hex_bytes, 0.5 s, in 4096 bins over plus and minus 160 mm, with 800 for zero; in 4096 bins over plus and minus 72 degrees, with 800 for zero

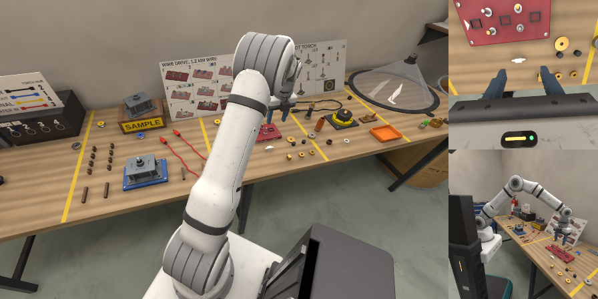R 224 556 669, 0 100 0, 97 0 25, 58. Base. Head -64 48. Camera 720, 0 75 67, 100 0 0

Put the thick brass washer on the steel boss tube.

884D1CA328077F575B78C800800800800800
